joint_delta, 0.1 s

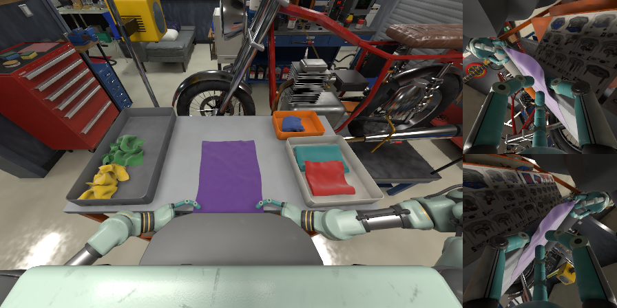R joints 59 62 -125 130 112 21 -82, 281 -105 895, 29 83 -47, 15 44 88, 22, tips 0 -19 147, 16 9 146, -17 10 147. L joints -22 46 -15 129 92 -48 -42, 279 128 894, 31 -83 -47, -16 44 -88, 22, tips 0 19 146, 17 -10 147, -17 -9 147. Torso joints 459. Base. Head 0 52. Camera 98 0 1487, 61 0 -79, 0 -100 0

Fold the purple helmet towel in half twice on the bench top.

R485505514491479490521496t500504500i498499500m503498500 L495503503492513504482495t500497500i497502500m503502500 B500500500 E500500
